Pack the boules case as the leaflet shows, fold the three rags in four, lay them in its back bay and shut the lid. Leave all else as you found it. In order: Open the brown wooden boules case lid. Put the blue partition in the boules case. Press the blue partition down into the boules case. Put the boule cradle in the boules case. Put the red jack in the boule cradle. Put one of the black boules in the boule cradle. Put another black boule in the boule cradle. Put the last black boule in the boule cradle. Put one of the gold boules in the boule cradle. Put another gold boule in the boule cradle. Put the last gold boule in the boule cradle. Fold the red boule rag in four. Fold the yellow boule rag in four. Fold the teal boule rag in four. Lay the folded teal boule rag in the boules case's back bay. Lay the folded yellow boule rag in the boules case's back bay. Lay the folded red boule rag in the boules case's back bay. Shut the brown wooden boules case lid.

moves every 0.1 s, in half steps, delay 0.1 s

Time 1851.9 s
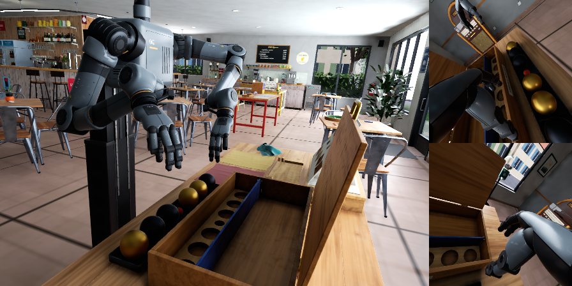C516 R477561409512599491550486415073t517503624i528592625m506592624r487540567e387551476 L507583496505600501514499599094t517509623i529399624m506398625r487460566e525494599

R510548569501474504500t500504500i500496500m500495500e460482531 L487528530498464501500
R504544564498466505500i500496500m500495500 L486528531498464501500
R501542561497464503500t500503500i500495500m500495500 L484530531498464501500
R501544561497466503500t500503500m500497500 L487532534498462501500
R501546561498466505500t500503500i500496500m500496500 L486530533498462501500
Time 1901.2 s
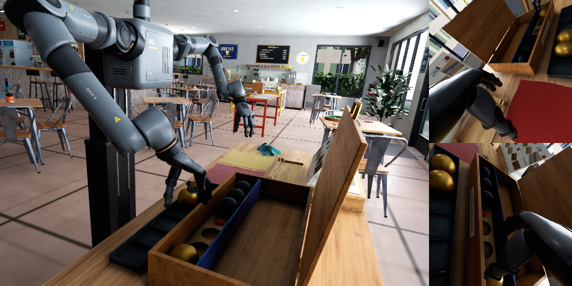C516 R488588420501598482590507543085t517496624i528597625m506598625r487540567e404479412 L538574564501600499454502589090t517506624i528400625m506400625r487460566e491474650

R499490566506514498500
R499494549506510500500
R497498539504508501500
R495500540504508501500
R496498531503508501500
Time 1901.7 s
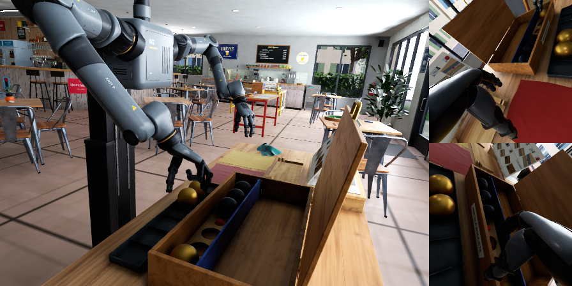C516 R488587434501599487594503534086t517495624i528598625m506598625r487540567e409473412 L538574564501600499454502589090t517506624i528400625m506400625r487460566e491474650

hold
R502500506
hold
R501500502498502501500
Re443546501
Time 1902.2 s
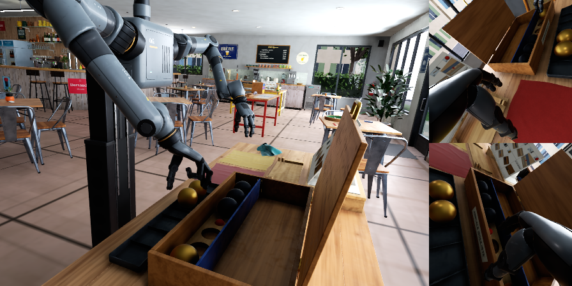C516 R487587436501599488595503532086t517495624i528598625m506598625r487540567e414471412 L538574564501600499454502589090t517506624i528400625m506400625r487460566e491473650

Re433554503
hold
Re441536507
Re453532506
Re460528506
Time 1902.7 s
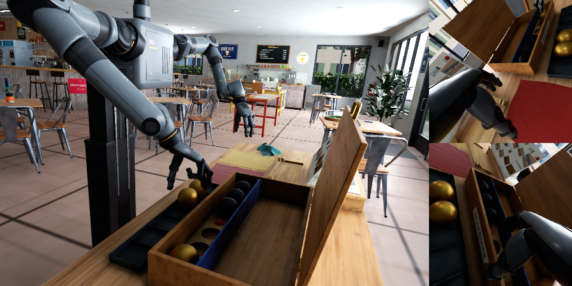C516 R487587436500599487595504532086t517495624i528598625m506598625r487540567e404480412 L538574564501600499454502589090t517506624i528400625m506400625r487460566e491474650

Re472528506
Re474526505
Re470532506
Re465542510
Re462548514
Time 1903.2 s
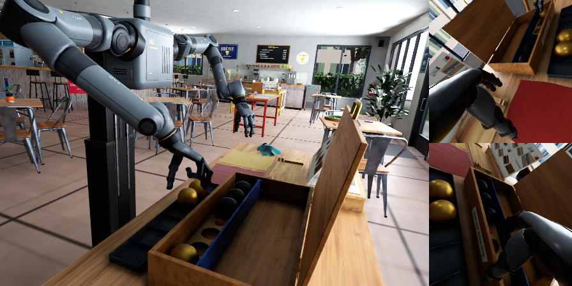C516 R488587436500599487595504532086t517495624i528598625m506598625r487540567e396488414 L538574564501600499454502589090t517506624i528400625m506400625r487460566e491474650

Re462554518
Re459560523
Re460568529
Re460576538
Re464576543
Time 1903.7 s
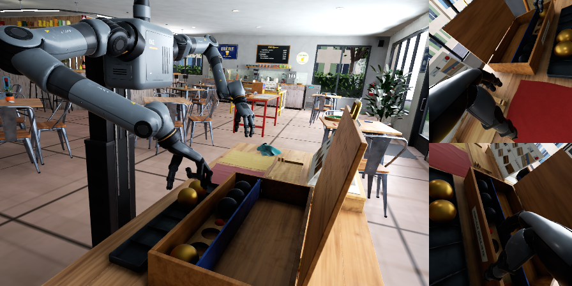C516 R487587436501599487595504532086t517495624i528598625m506598625r487540567e385505421 L538574564501600499454502589090t517506624i528400625m506400625r487460566e491474650

Re470576547
Re477576553
Re482576557
Re490574561
Re496572565
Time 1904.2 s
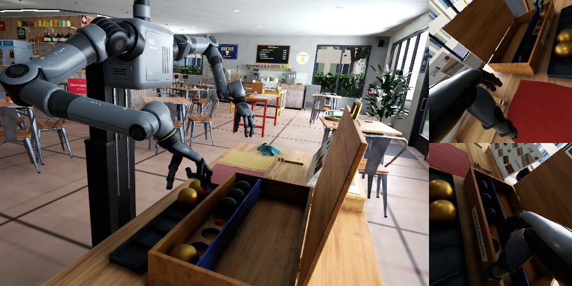C516 R487587436501599487595503532086t517495624i528598625m506598625r487540567e379526436 L538574564501600499454502589090t517506624i528400625m506400625r487460566e491474650

Re504570569
R501500508500502500500t500499500i500501500m500501500e506562570
R498506541502508499500e496544561
R497512573506516498500t500498500m500502500e487526553
R496516589508518499500t500499500
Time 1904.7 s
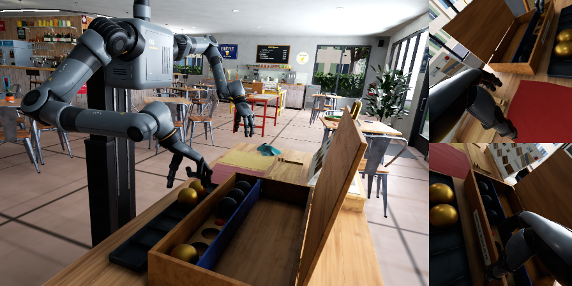C516 R487588444501599489597502526089t516494624i528599625m506599625r487540567e378540453 L538574564501600499454502589090t517506624i528400625m506400625r487460566e491474650

R495514591508518499500t500499500i500501500
R495516593508520497500m500501500
R495518591508520497500t500499500i500501500m500501500
R494520589508518497500m500501500e485516601
R495524580506516498500e491514616
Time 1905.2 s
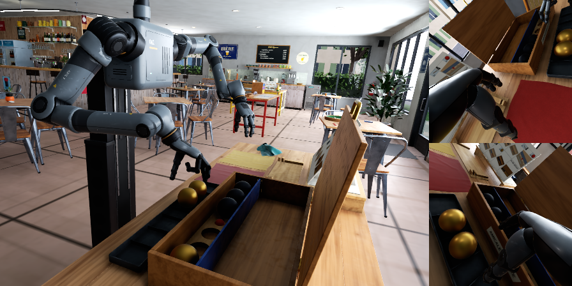C516 R486593468501600496600499508092t516492623i529601625m506601625r487540567e374544473 L538574564501600499454502589090t517506624i528400625m506400625r487460566e491474650

R496534559504512499500e497504586
R497546537504508499500e499500545
R498556518e501500515
R498560505e504502501
R499554498e508504493
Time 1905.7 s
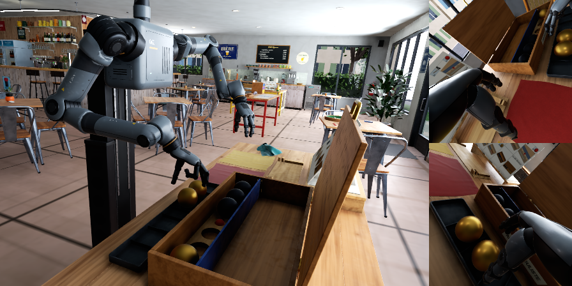C516 R485605478502600499600498502092t516492623i529601625m506601625r487540567e374545486 L538574564501600499454502589090t517506624i528400625m506400625r487460566e491474650

R501548497e510506492
R502540499e508506493
R499532498e507504495
R499524498e505504496
R499518498e505502496
